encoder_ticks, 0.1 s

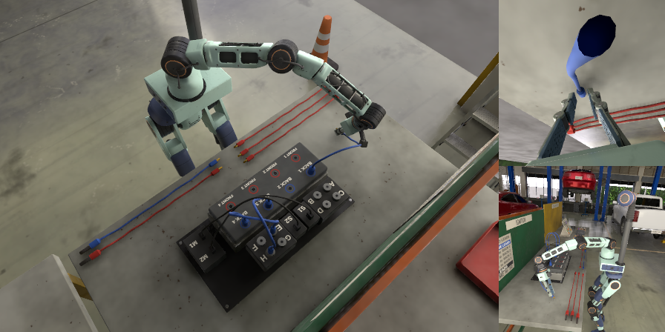R joints -43 76 -28 45 51 83 26, 488 432 43, -40 22 -89, -21 -97 -15, 28. Torso joints 381. Base. Camera 881 -370 1161, -39 31 -87, 63 78 -1
1555,2911,1727,2559,2633,2994,2342,28,381,0,0,2048

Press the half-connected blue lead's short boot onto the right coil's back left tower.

1555,2914,1728,2558,2633,2990,2342,28,381,0,0,2048
